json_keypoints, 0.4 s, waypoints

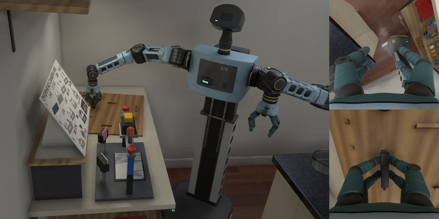R 151 -752 63, -15 -9 -98, -51 86 0, 9, tips 19 -12 130, 19 13 131, -19 13 131, -19 -12 130. L 361 299 335, 0 0 -100, 0 -100 0, 60, tips 19 38 131, 19 -38 131, -19 -37 131, -19 38 131. Base. Camera 1579 399 978, -81 -37 -46, -45 89 9
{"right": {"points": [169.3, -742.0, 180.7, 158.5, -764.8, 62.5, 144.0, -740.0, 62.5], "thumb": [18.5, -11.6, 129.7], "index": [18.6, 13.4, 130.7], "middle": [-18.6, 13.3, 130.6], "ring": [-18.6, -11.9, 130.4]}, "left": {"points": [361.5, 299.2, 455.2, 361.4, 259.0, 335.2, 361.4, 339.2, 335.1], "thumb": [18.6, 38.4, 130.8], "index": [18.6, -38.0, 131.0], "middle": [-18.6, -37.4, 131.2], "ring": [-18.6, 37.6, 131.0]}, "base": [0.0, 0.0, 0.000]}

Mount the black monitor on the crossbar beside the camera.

{"right": {"points": [175.2, -732.5, 249.6, 162.0, -751.5, 131.4, 151.9, -734.3, 131.4], "thumb": [18.5, 14.4, 113.7], "index": [18.6, -28.6, 97.7], "middle": [-18.6, -28.7, 97.7], "ring": [-18.6, 28.2, 99.3]}, "left": {"points": [361.4, 299.7, 455.1, 361.3, 259.3, 335.2, 361.3, 339.6, 335.1], "thumb": [18.6, 38.7, 130.8], "index": [18.6, -37.3, 130.5], "middle": [-18.6, -37.7, 131.2], "ring": [-18.6, 38.0, 131.0]}, "base": [0.0, -0.1, 0.000]}
